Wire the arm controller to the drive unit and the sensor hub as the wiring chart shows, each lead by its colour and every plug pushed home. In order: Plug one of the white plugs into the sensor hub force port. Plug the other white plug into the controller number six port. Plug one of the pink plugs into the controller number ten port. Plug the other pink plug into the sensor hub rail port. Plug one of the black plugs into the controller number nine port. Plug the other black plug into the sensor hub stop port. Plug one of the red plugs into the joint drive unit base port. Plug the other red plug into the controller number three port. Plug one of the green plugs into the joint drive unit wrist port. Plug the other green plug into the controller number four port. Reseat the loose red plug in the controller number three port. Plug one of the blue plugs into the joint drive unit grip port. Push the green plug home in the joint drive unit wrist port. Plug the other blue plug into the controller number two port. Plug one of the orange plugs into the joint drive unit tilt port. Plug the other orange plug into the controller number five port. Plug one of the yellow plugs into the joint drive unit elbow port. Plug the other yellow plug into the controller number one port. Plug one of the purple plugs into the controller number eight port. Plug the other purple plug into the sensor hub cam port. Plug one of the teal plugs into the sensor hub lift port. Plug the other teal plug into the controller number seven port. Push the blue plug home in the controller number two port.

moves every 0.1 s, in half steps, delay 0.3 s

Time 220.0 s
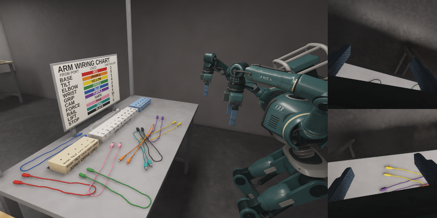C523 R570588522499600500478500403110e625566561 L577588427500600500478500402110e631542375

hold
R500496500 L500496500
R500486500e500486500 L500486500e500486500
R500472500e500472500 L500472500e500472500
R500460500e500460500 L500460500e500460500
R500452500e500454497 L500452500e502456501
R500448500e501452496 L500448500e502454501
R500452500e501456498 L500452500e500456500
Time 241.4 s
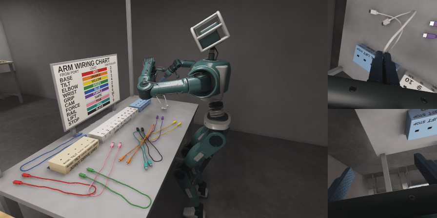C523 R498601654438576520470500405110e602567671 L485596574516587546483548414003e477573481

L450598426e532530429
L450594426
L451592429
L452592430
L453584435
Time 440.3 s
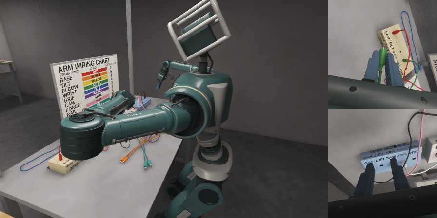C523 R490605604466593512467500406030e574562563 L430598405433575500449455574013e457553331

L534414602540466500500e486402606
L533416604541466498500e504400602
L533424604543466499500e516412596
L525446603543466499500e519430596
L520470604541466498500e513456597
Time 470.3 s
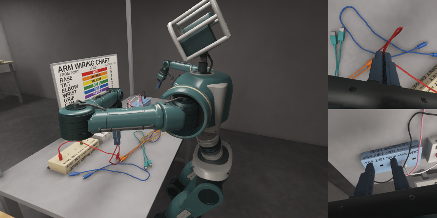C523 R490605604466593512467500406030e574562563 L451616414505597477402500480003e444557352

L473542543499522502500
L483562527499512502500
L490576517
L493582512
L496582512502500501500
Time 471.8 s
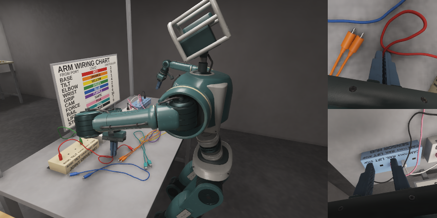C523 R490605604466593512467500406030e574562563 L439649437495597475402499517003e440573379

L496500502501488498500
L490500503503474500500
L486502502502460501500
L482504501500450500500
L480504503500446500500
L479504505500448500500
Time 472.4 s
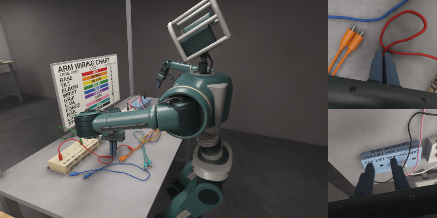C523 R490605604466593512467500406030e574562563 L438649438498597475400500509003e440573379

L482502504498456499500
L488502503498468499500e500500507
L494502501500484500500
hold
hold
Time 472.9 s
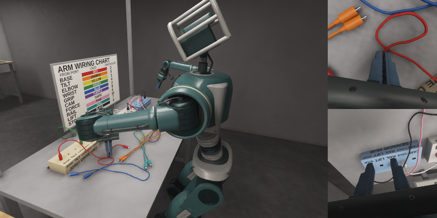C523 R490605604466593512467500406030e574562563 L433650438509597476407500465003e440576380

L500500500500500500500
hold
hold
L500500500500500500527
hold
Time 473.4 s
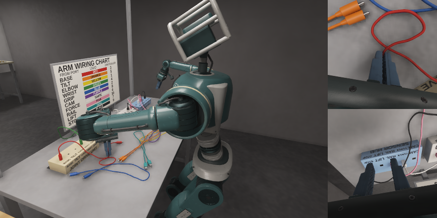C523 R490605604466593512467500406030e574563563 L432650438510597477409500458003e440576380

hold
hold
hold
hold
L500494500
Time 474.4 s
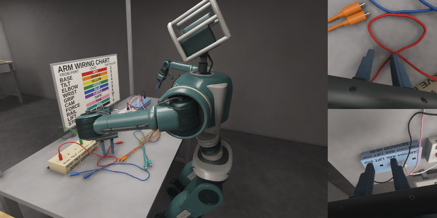C523 R490605604466593512467500406030e574563563 L432647439511597477409500458030e440575380

L497438520505462496500
L499454529506448492500e498484506
L500468537506438489503
L502480544504432488500
L503490547502428484496
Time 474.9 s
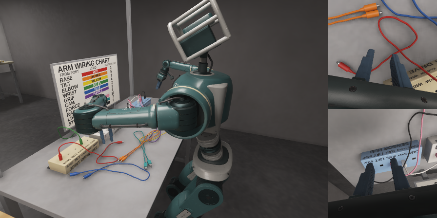C523 R490605604466593512467500406030e574563563 L432633442515597481418502443030e439569380

L502494551499428482500
L500496550497428478500
L501500548495430476500e503512522
L503512542493434475500e504516518
L508526536491440476500
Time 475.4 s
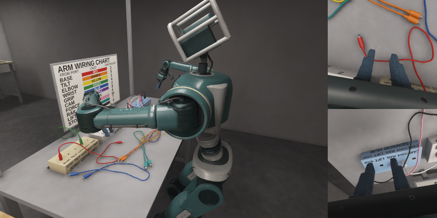C523 R490605604466593512467500406030e574563563 L432627455536593501473511404028e440570384

L511534528491448476500
L511534518491462481500
L506526509494476488500
L502514504498488493500
hold
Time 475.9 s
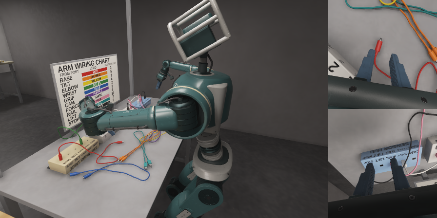C523 R490605604466593512467500406030e574563563 L434632465551584518529503404028e441576389

hold
hold
L509520504499514504500
L517542510500528507500
L525560513498530506500
L523562512499526504500
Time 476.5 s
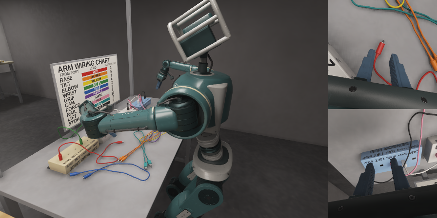C523 R490605604466593512467500406030e574563563 L434635466553582520536500407028e442579390

L520550507500516503500
L513532502
L503516500499500502500
hold
hold
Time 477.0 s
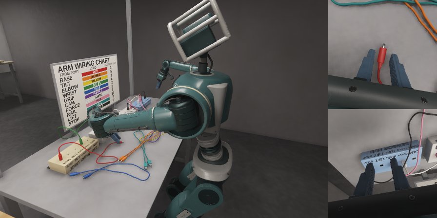C523 R490605604466593512467500406030e574563563 L439647468553585509516500401028e445585399

L500502500500500500472
hold
hold
hold
hold
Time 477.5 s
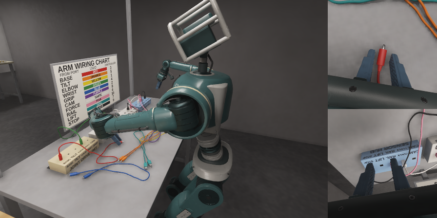C523 R490605604466593512467500406030e574563563 L440650468552585508515500401026e445586399

hold
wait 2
L497486500500500503500e495486494
L494470501502502507500e490476487
L490454503504502511500e486466482
L488446506507504518500
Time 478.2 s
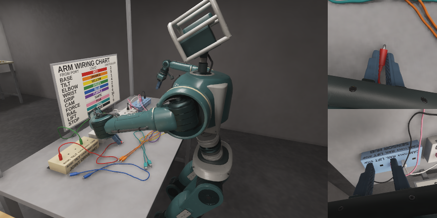C523 R490605604466593512467500406030e574563563 L440650468552585508515500401013e445586399

L488440513509506532500
L486440519511510546500
L487444525511514556500
L485450531512516564500
L484456538512516568500
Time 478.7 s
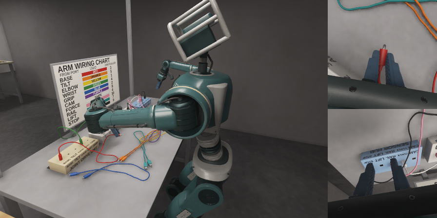C523 R490605604466593512467500406030e574563563 L438637470535593511510508401013e442577394

L487464545509516572500e502446524
L487470550506516572500e509446544
Re500502500 L485476551505516571500
L476484552502514568500
L469490552501512563500
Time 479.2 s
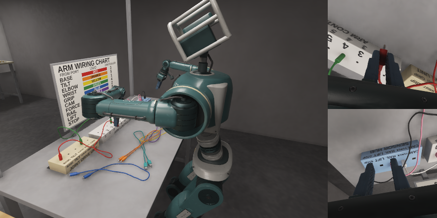C523 R490605604466593512467500406030e574562563 L434626478485597519490517402013e440562394

L459508542498510553500
L453518533498506543500
L455522521499504532500
L465518514500502520500
L480510507500502510500
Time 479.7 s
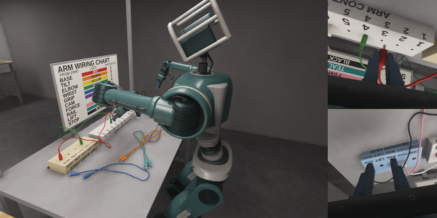C523 R490605604466593512467500406030e574563563 L426624492434571525469505405013e445556409

hold
hold
hold
L492510501501498506500
L482518504503498510500
L478524506503500512500
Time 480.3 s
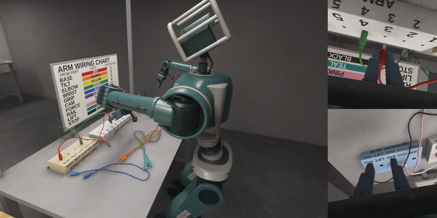C523 R490605604466593512467500406030e574563563 L420627495426561527467501406013e447561414

L478524506502500511500
L481518506501500508500e508514516
L482512507
L486508505502500501500
L492508501
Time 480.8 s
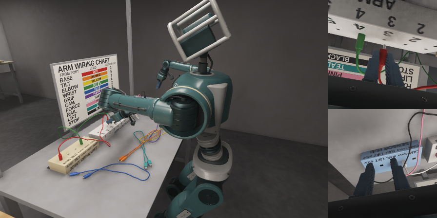C523 R490605604466593512467500406030e574563563 L416631496421555527468501405013e448565416

L497508500
L502508501
L499508502
L493510502
L496512502
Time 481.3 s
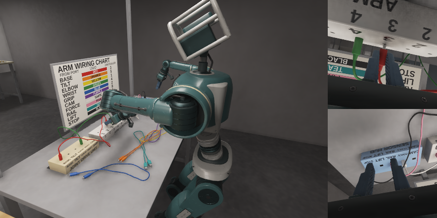C523 R490605604466593512467500406030e574562563 L413634497420553527468501405013e449567418

L496516502
L497518500
L497520500
L497524500
L497520500
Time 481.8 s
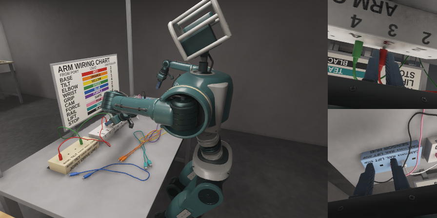C523 R490605604466593512467500406030e574562563 L413635497420553527468500405013e450568418

L497520500
hold
hold
L497502500500500500500
hold
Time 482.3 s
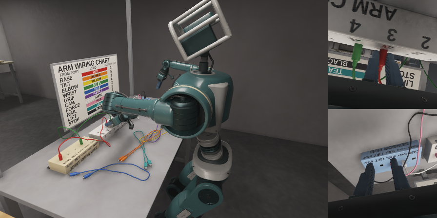C523 R490605604466593512467500406030e574562563 L413636497419552528468501405013e450570418

hold
hold
L500500500
hold
hold
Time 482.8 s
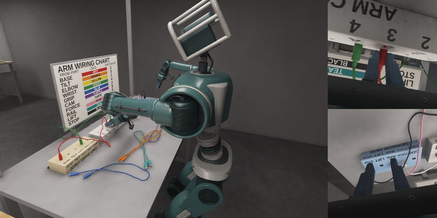C523 R490605604466593512467500406030e574562563 L413636497419551528468501405013e450570418

hold
L500500500500500500517
hold
hold
hold
L503500500
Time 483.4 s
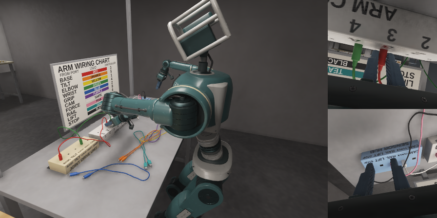C523 R490605604466593512467500406030e574562563 L413636497419551528468501405015e450570418

L511500496498500496500
L522496491496500495500
L535480486494502498500
L547464480492504501500
L557454470480510503500e492450491
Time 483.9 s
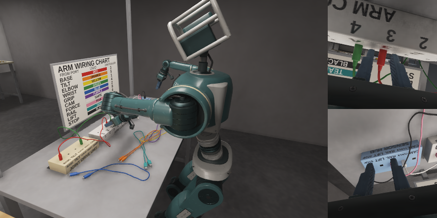C523 R490605604466593512467500406030e574562563 L415636497420553527468500405030e450569418

L561452458469514505500e496436492
L556456442456520505500e497432488
L548464426446524505503e495432476
L534470413439530505500e495428466
L526478407438532504495e499428464
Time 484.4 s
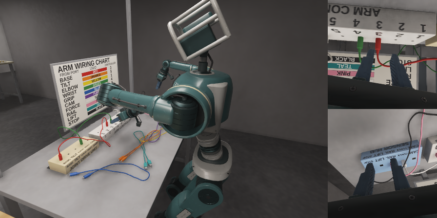C523 R490606604466593511467500406030e574562563 L429626489421556525460484410030e448559415

L521480404436534502500e503430462
L520482403434534501500e506432462
L515482402436536500500e508434456
L513484402437536498500e512438457
L507488403435538497500e515442456
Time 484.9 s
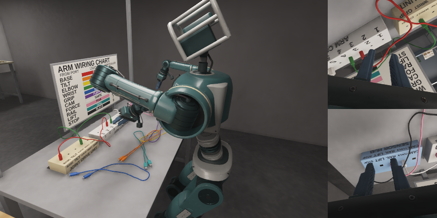C523 R490605604466593511467500406030e574562563 L437618466424563515440441446028e447541407

L497494406436540495500e515448454
L481502411438540494500e501474438
L465512417439540492500e484508421
L451522421440540490500e477532411
L442526424443540490500e479540407
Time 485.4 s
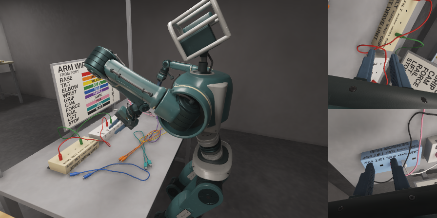C523 R490605604466593511467500406030e574562563 L438615441428569503431428508028e450525395

L439526425443542490500e486542408
L438528426442544487500e493544412
L438532429444544486500e497548420
L440536433446540485500e497550433
L449542445454536485500e497552450
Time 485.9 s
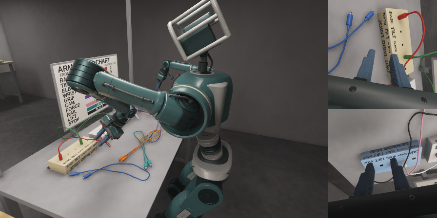C523 R490605604466593511467500406030e574562563 L424621421433574491440454566028e445532372

L459548457462530487500e496552465
L470544470472524491500e496548482
L480536480482516494500e497536488
L490518493e499522492
L498506499
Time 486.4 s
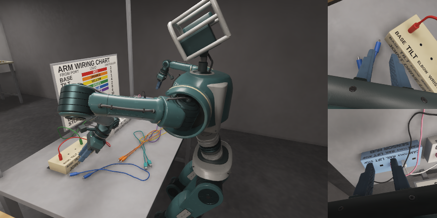C523 R490605604466593511467500406030e574562563 L410632406438576480463494593028e444545357

hold
hold
L491518498499502502500e498520496
L481538496e496542495
L476554492e498558489
